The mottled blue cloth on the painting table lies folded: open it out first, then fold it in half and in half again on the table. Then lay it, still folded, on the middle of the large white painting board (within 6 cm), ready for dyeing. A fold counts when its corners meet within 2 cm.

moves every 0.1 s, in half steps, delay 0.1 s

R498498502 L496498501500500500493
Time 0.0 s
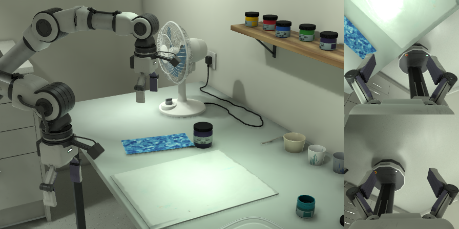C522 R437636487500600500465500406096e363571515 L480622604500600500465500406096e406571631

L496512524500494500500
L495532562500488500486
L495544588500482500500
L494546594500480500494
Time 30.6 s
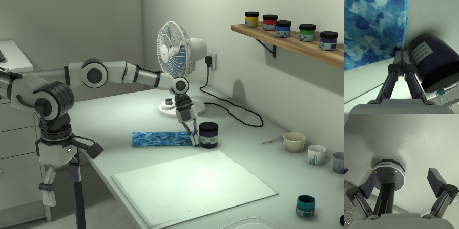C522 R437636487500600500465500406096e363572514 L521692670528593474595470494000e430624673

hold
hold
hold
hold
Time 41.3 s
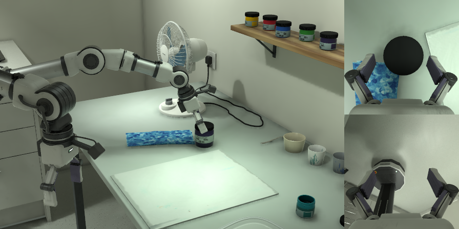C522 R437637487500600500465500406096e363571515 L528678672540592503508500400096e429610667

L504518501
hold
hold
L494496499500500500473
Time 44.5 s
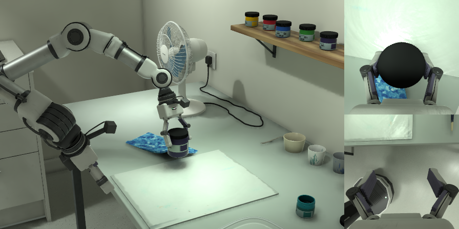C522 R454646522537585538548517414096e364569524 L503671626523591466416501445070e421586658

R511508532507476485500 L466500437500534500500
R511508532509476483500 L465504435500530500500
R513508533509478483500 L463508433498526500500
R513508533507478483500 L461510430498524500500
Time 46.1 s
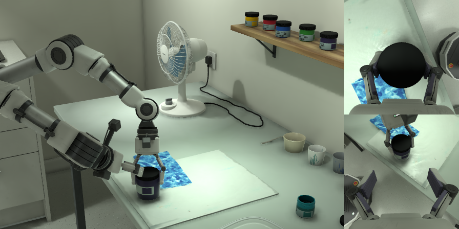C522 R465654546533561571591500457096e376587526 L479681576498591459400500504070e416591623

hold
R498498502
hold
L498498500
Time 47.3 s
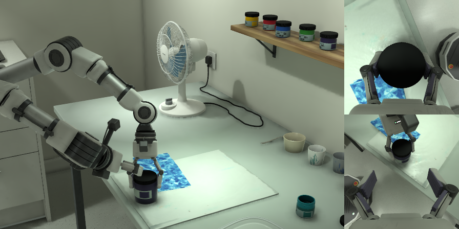C522 R464653546534561571590500457096e376586526 L478682573498591459400500505070e416591621

L500470514
L499440528
L502432535502502500500
R498500502 L506444538504506501483
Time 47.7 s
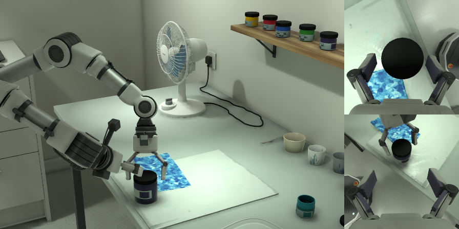C522 R464653546534561571590500457096e376586526 L478678575498591459400500505093e414587624

R504514513 L514468537509516497500
R510528524 L522490538515526497470
R513532531 L525506541517530497500
R513532531 L525510543519530497476
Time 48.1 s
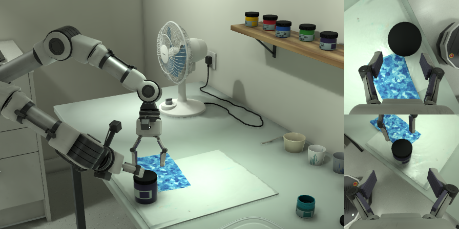C522 R465656549533561571590500457096e378588528 L481669584495593464401501517065e415585628

R511532530 L520512538519530495500
R511530530 L517516529517528495473
R511532530 L508522512511520496500
R513532531 L501528496504510499470
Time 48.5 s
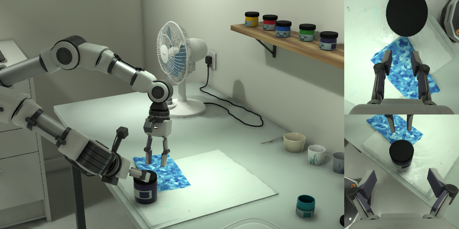C522 R469663556533562571591500458096e381594531 L486672592491597478407500538030e420593629

R511532530 L491532484
R509530528 L487530480
R505516515 L488518486
R499504506
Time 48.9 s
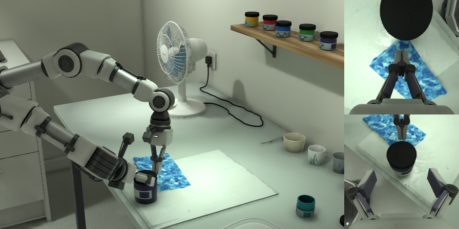C522 R472670562533562571591501458096e384601534 L486678590490598480409499542000e421598626

L496498499
hold
R500500502 L498500500
R507514517 L496508497
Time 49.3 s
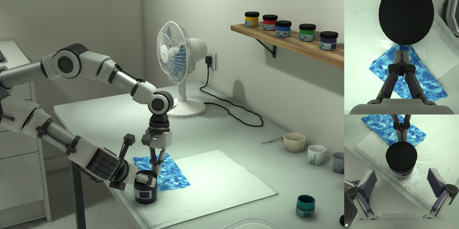C522 R472672563534561571590500457096e384602535 L485679589491598480409500542000e420598626

R514530535 L494516497502500498500
R517536544498502498500 L495520495
R515532541498502498494 L495520495
R512528537 L494520497
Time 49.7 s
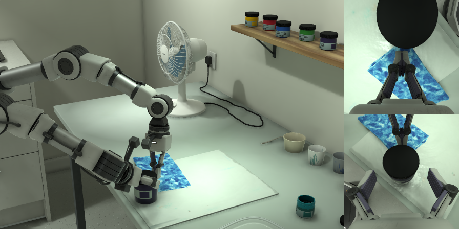C522 R475677569534562571590500457096e386608538 L485683588491598481409500542000e421600625

R511526530500500498466 L494520497500498498500
R505514517 L495518495
L495516495
R496500499500502500500 L494510497
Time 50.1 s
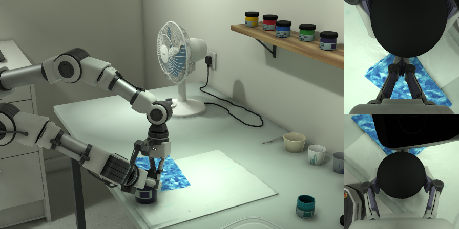C522 R478682576534562571590499457071e387616541 L485687588492598481409500541000e421602624

hold
hold
L498498500
hold
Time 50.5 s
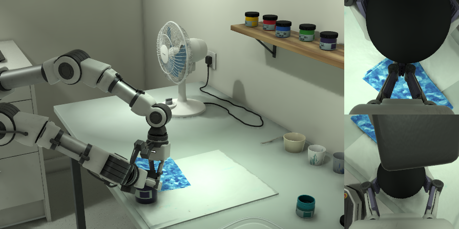C522 R478682576534562571590499457070e387616541 L484689587492598481409500541000e421602623

L498504500
L496508497
L496512497
L496512497
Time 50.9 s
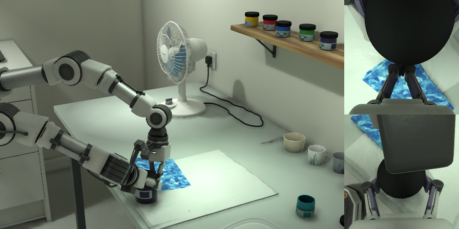C522 R478682576534562571590499457070e387616541 L485690587492598481409500541000e421603623

L494514497
L494516497
hold
L494518497
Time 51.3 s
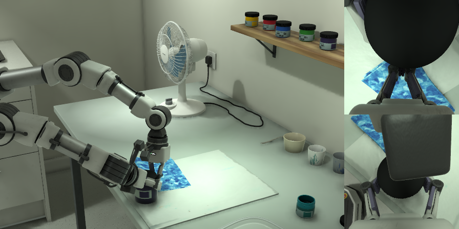C522 R478682576535562571590499457070e387616541 L484691587493598481409501541000e421604623

L494520497
hold
L498520502
L499520508
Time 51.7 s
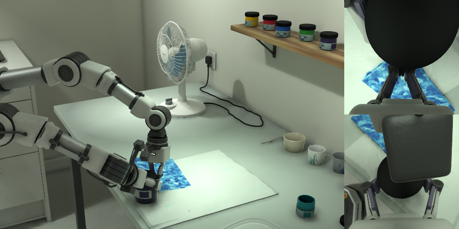C522 R478682576535562571590499457070e387616541 L484691587493598482409501541000e421604623

L500520512
L502522514
L503522517
L503524517
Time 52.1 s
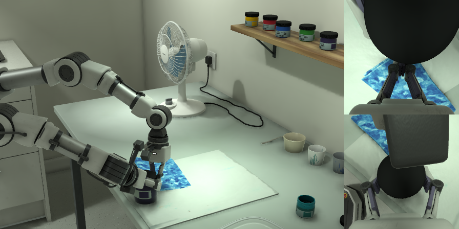C522 R478682575535562571590499457070e387616541 L485691588493598481409501541000e422605624

R498498500 L503524517
L503524517
L503524517
L501524516
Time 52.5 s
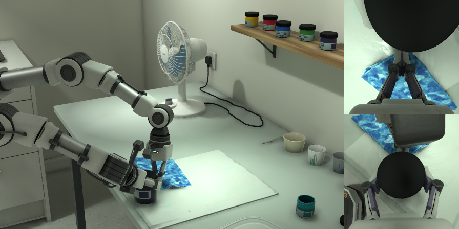C522 R478682575535562571590499457070e387616541 L486691590493598481409501541000e423605625

L501524516
L501524516
R500500502 L500524512
hold
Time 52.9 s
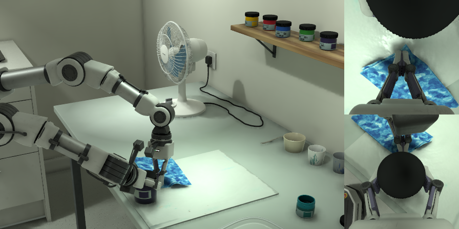C522 R478682575535562571590499457070e387616541 L488691593493598481409501541000e423606627

hold
hold
R501494494 L495520503
R504490487 L495516503
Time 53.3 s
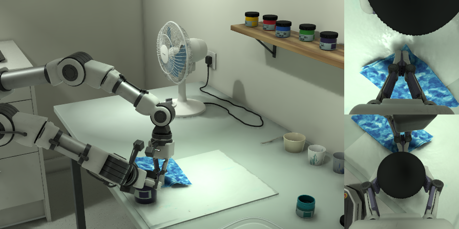C522 R478682576535562571590499457070e387616541 L488691594493598481409501541000e424606627

R506490475 L492514497
R507496469 L488514488
R506498465 L485514483
R506500467 L485514481
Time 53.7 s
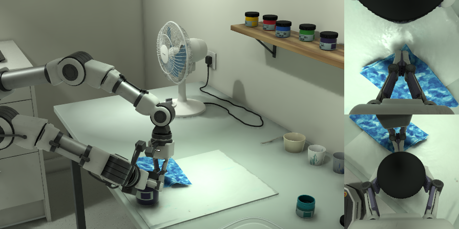C522 R480681571534562571590499457070e388618538 L488691593493598481409501541000e423605627

R502502476 L485514479
R500506486 L485514479
L485514479
R498502500500500500526 L487512481
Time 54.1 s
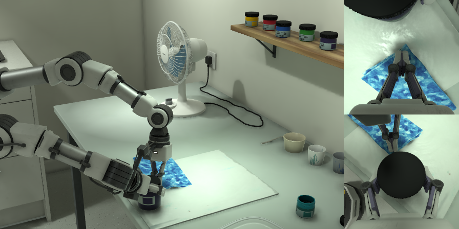C522 R481682566534562571590499457070e388622534 L486691589493598482409501541000e422604624

L490500490
R496500499 L492486497
R494496499 L496472501
R491490494 L496462501500500500510
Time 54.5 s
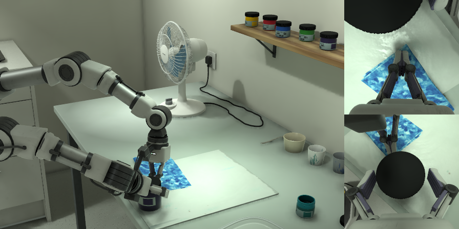C522 R482683566534562571590500457096e388623534 L485690587492598482409500541000e421603623

R481476478 L496460501500500500507
R476462461 L498458502500500500520
R473454455 L496456499
R472452452 L496454497500500500529
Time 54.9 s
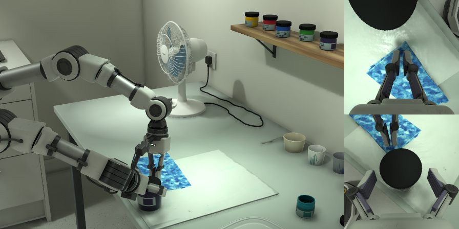C522 R479678561535562571590499456096e387615532 L485682587492598482409500541007e420598624

R472450452 L495454495
R470450450 L495458493500500500519
R469444446 L494466487496498501500
R468440442 L494476479491494505519
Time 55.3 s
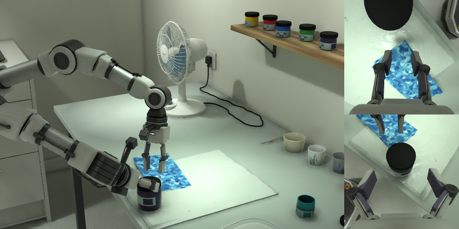C522 R475669552535562571590499456096e383603527 L484674586492598481409500541039e418594624

R468440442 L491486470489490506500
R470444442500500502500 L490490464487490506519
R471456446497510508500 L490494462485490505500
R471470454493522515500 L492494462483488505520
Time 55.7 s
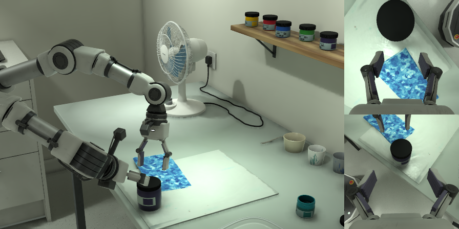C522 R469657540535562571590499456096e378592520 L483669581490596475407500536069e418594623

R474478461493528519500 L492494464483488505500
R479484468493526519500 L492494466485490505500
R487492480496516513500 L494496479491494505500
hold
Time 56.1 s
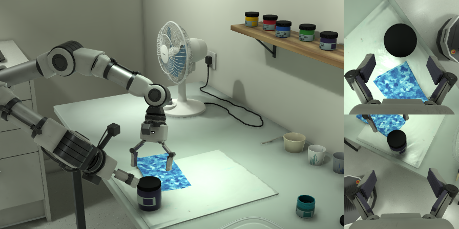C522 R463651530539569561580507441096e372582519 L482668572489592462404500528096e418595622

R498500500
hold
hold
hold
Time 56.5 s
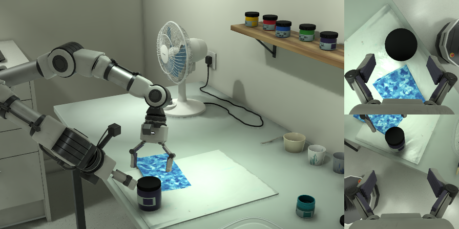C522 R463651529539570560578509439096e372581519 L482668571488591461404499527096e418596621

L496498501
hold
L496496501
hold
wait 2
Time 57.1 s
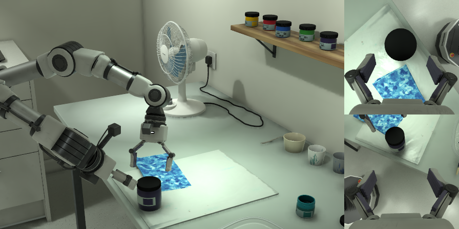C522 R463651529539570560578509439096e372581519 L482668571488591461404499527096e418595621

R487492483497514508500 L495516491
R477488468493526517500 L495534481500500498500
R474484463490530521500 L492540476
R474486463490532523500 L494538477
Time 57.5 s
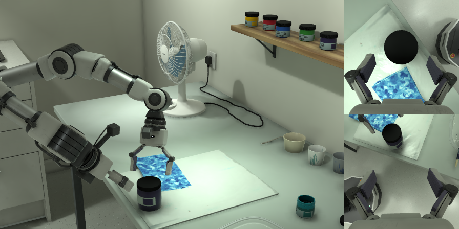C522 R461650526540573556574511433096e369578519 L482670570488591461404499527096e418598620

R474484463490532523500 L495534481
R474486463490530521500 L495532485
R474486463490530521500 L494526489
R474484461492532523500 L494522491498500498478
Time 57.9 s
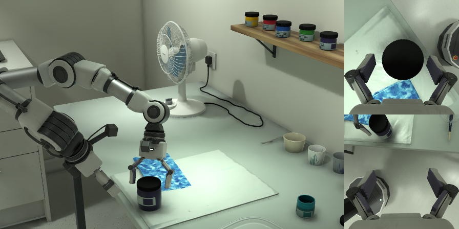C522 R456647517538583540552516416096e365572519 L481679564489591461404499527096e419604617

R474484461492532523500 L495512495
R472484461490532523500 L496504499500500500467
R472486463490530523500
R474486463490532523500
